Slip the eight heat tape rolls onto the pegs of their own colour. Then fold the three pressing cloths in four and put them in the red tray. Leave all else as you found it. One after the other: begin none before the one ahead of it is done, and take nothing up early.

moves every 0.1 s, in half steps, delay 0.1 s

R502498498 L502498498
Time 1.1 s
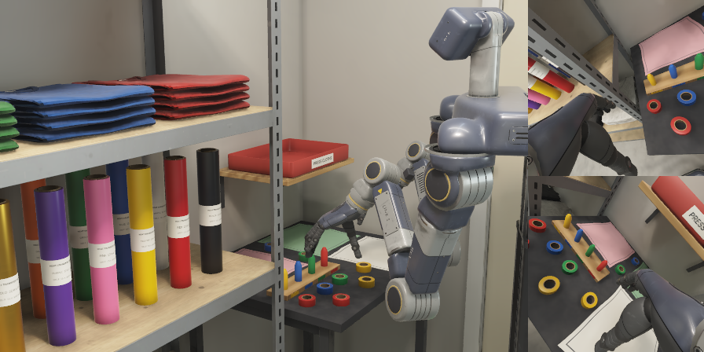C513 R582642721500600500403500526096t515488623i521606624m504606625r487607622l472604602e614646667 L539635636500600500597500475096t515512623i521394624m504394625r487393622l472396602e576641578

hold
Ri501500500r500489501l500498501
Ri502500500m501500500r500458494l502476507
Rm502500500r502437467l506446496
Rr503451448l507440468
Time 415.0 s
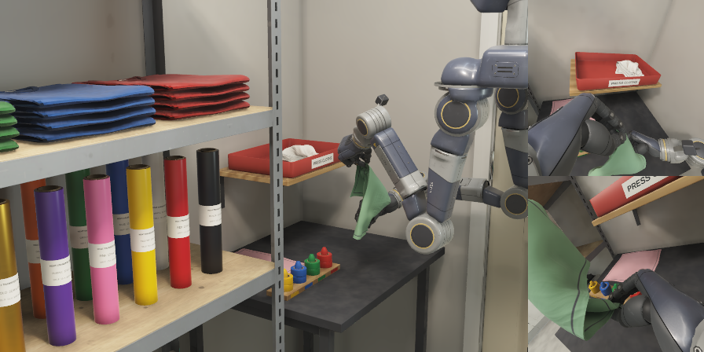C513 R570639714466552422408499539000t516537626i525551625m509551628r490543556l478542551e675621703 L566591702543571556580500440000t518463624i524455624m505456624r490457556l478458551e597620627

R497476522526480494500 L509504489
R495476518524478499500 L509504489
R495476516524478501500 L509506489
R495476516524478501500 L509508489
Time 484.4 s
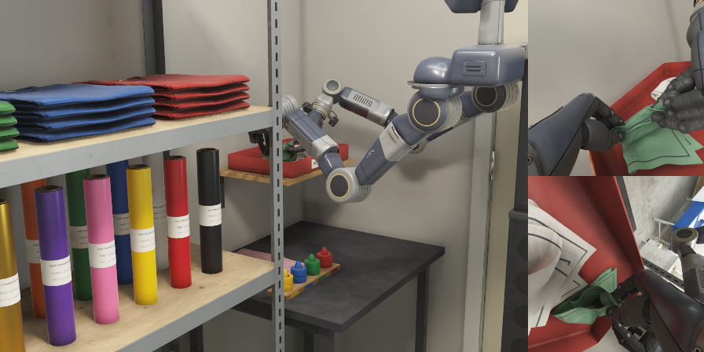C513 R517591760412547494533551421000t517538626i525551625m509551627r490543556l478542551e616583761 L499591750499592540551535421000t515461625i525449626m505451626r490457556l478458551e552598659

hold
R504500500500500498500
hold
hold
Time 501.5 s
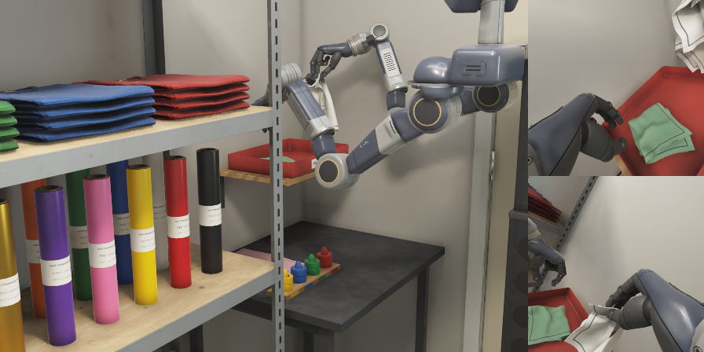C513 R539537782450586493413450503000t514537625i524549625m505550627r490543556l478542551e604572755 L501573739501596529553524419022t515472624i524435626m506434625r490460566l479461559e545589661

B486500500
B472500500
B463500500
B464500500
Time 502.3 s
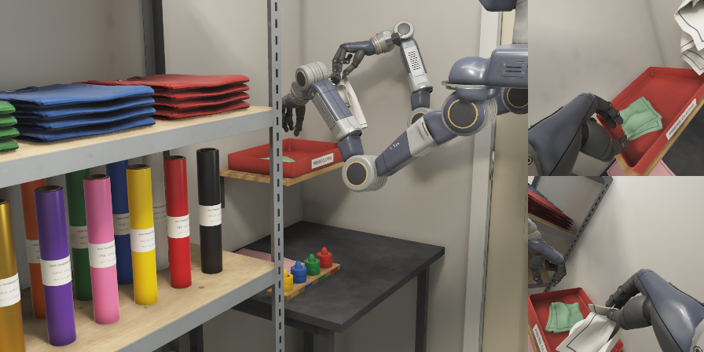C513 R555535770449586493414450503000t514537625i524549625m505550627r490543556l478542551e618572745 L516572727501595530553525419022t515472624i524435626m506434625r490460566l479461559e558589651

hold
hold
hold
hold
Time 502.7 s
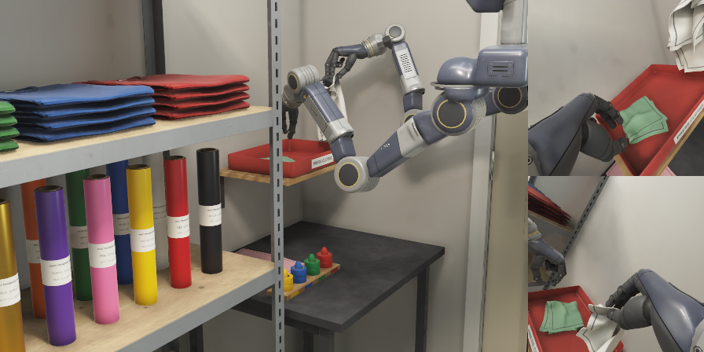C513 R552537773450586493413450503000t514537625i524549625m505550627r490543556l478542551e617572746 L514574729501596529553524419022t515472624i524435626m506434625r490460566l479461559e558589652

hold
hold
hold
hold
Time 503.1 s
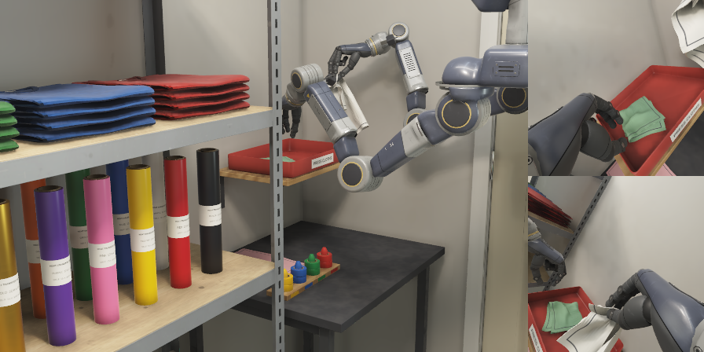C513 R552537772450586493413450503000t514537625i524549625m505550627r490543556l478542551e617572745 L514574729501596529553524419022t515472624i524435626m506434625r490460566l479461559e558589651

hold
hold
R509496487500504500500 L505496490502498496500t500506500i500494500m500495500
R515496479498506502500 L505496484504498492500t500509500i500491500m500492500
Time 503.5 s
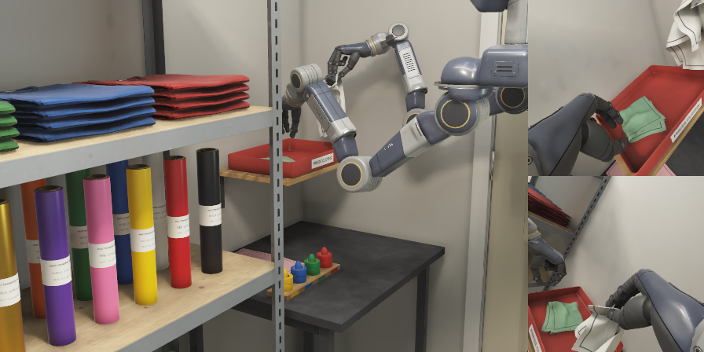C513 R553536772450586493413450503000t514537625i524549625m505550627r490543556l478542551e617573745 L515573729502596529553524419023t515472624i524435626m506434625r490460566l479461559e558589651

R524492468496510502500 L509496475505496490500m500493500
R532490460496512502500 L514494469505496488500
R535490458496514502500 L518492465507494486500
R535490458496514502500 L520492467507494484500
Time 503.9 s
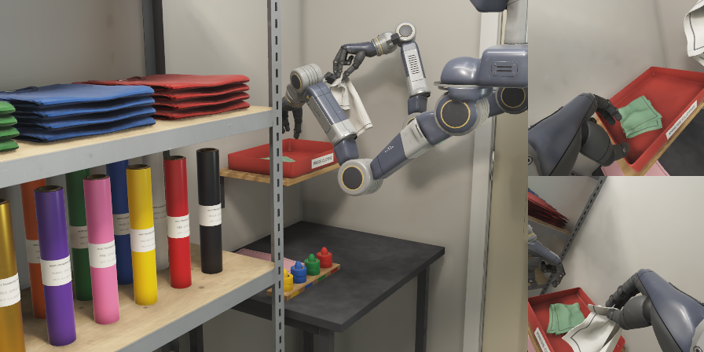C513 R558535765448585495415449511000t514537625i524549625m505550627r490543556l478542551e617577742 L517572724509594533557522421039t515480624i524426626m506426625r490460566l479461559e559591649

R533492458494514502500 L516492469505496484500
R531494458494514502500 L514494471505496486500
R525504458494512498500 L518498471507494486500
R522512463492512496500 L522504469507494486500
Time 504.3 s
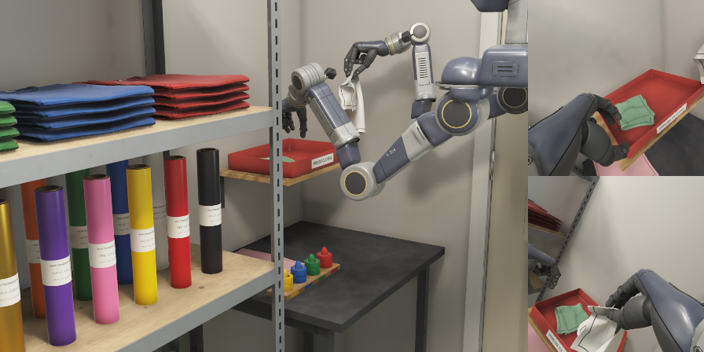C513 R564534756446584497418447522000t514537625i524549625m505550627r490543556l478542551e616579738 L520571717518591538563519425040t515481624i524426626m506426625r490460566l479461559e560594648

R518522467490512495500 L524510464507496486500
R512528471490512493500 L526516462505496486500
R508530473489510491500 L528520464505496486500
R506530474489508491500 L530522464507496486500
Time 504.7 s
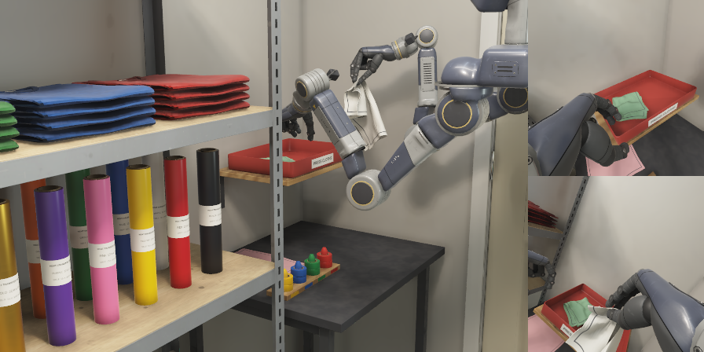C513 R567539749449586496418453534000t514537625i524549625m505550627r490543556l478542551e616583734 L526574710526586543568516428040t515481624i524426626m506426625r490460566l479461559e564600644

R505528476489510491500 L528524464507496486500
R505530476489510491500 L530524464507496486500
R505530476489510491500 L530522464507496486500
R507532476489510491500 L530524468505496488500
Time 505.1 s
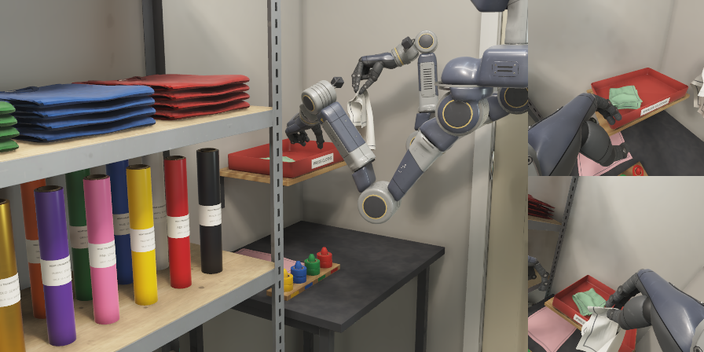C513 R568546744454589492418462543000t514537625i524549625m505550627r490543556l478542551e617587730 L532579702534580549572512431040t515481624i524426626m506426625r490460566l479461559e571607639

R507536480489508491500 L528528470505496488500
R505540482489508491500 L524534470507496488500
R503546488491506491500 L520540475507496488500
R502548492491504491500 L519542479507496490500
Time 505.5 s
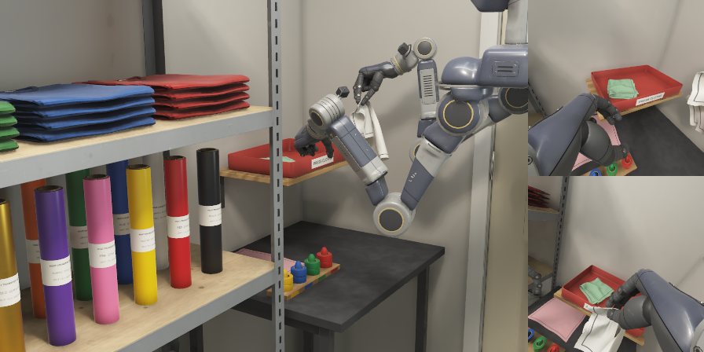C513 R569555739460591488419471551000t514537625i524549625m505550627r490543556l478542551e619592726 L537585696539574554575508435040t515481624i524426626m506426625r490460566l479461559e581613634

R498548494489504491500 L517544479507498490500
R498546494489504491500 L515544479505498490500
R498546494492504493500 L515544479505496490500
R498548496492504493500 L515544479507496490500
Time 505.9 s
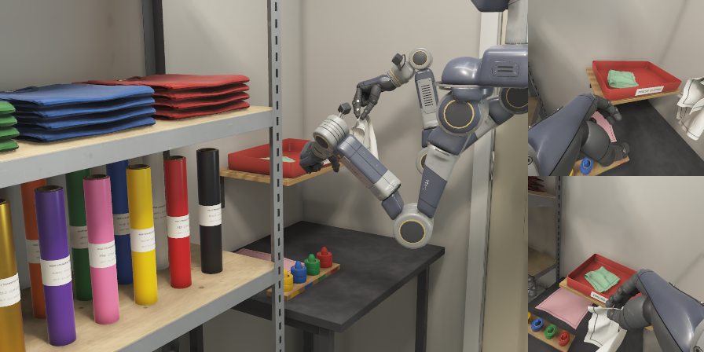C513 R568565738466592482419481555000t514537625i524549625m505550627r490543556l478542551e624598723 L540595692544568559577505437040t515481624i524426626m506426625r490460566l479461559e591618629

R500548496491502491500 L515546477507498490500
R500546494492502493500 L515544479507498490500
R498542494492504493500 L517538483505496492500
R500536494492504495500 L517530485504496492500
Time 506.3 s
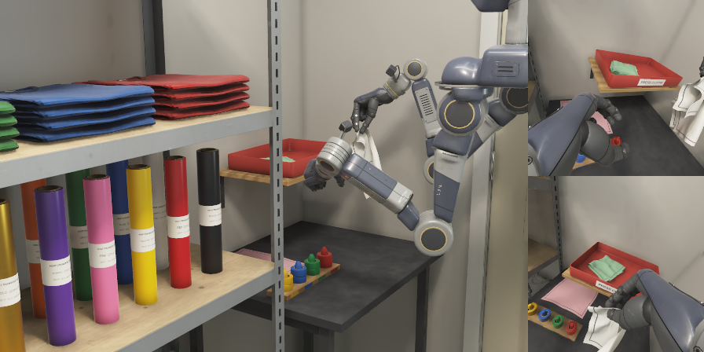C513 R568576737471593476419489558000t514537625i524549625m505550627r490543556l478542551e628604720 L543604687547561563579502439040t515481624i524426626m506426625r490460566l479461559e602620624

R502528496494502496500 L511524489504498494500
R502520498496502496500 L507520492504500496500
R502510500
R502504500 L504502498
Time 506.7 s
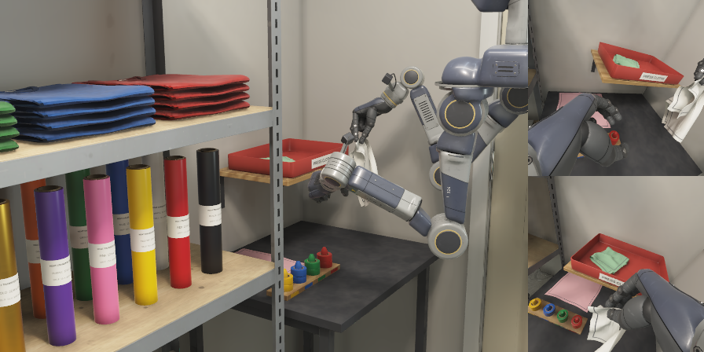C513 R567582736474593473420495560000t514537625i524549625m505550627r490543556l478542551e631606719 L545610685549558565580501440040t515481624i524426626m506426625r490460566l479461559e606621623

hold
hold
hold
hold
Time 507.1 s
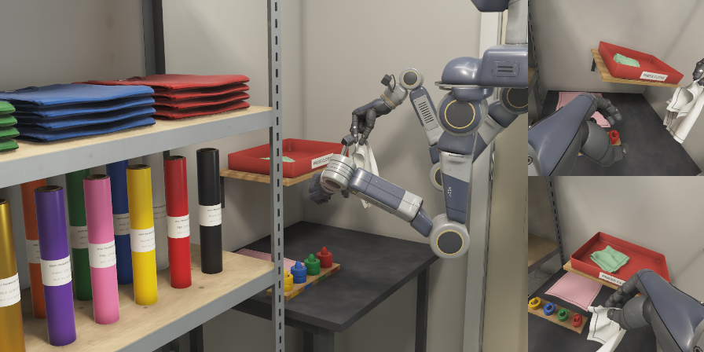C513 R567582736474593473420495560000t514537625i524549625m505550627r490543556l478542551e631606718 L546610685549558565580501440040t515481624i524426626m506426625r490460566l479461559e606621622

hold
hold
hold
hold
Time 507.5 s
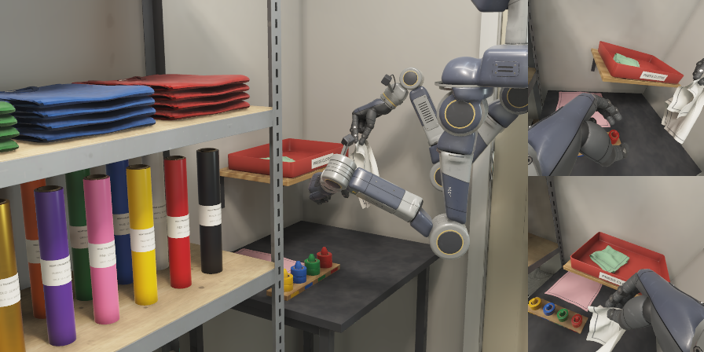C513 R567582736474593473420495560000t514537625i524549625m505550627r490543556l478542551e631606718 L546610685549558565580501440040t515481624i524426626m506426625r490460566l479461559e606621622

hold
hold
hold
hold
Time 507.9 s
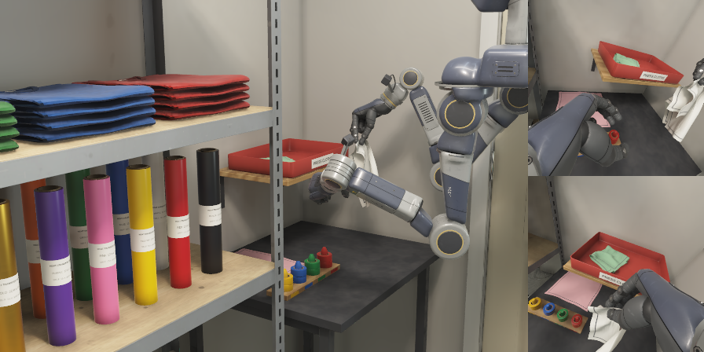C513 R567582736474593473420495560000t514537625i524549625m505550627r490543556l478542551e631606718 L546610685549558565580501440040t515481624i524426626m506426625r490460566l479461559e606621622

hold
hold
hold
hold
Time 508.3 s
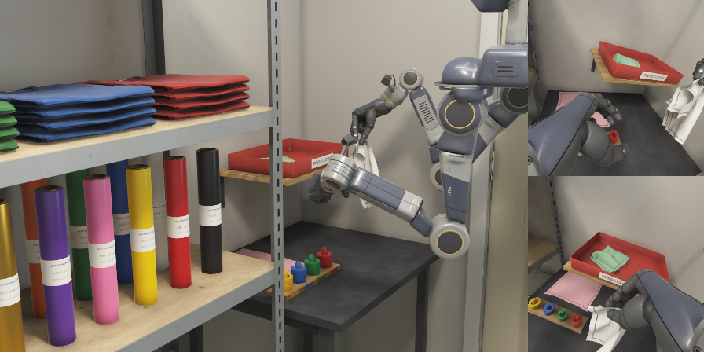C513 R567582736474593473420495560000t514537625i524549625m505550627r490543556l478542551e631606718 L546610685549558565580501440040t515481624i524426626m506426625r490460566l479461559e606621622

hold
hold
hold
hold
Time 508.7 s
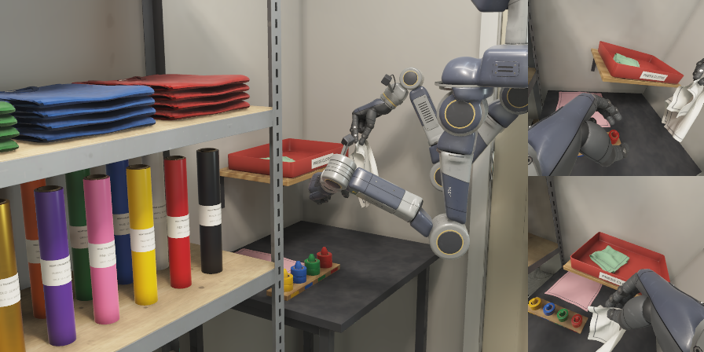C513 R567582736474593473420495560000t514537625i524549625m505550627r490543556l478542551e631606718 L546610685549558565580501440040t515481624i524426626m506426625r490460566l479461559e606621622

hold
hold
hold
hold
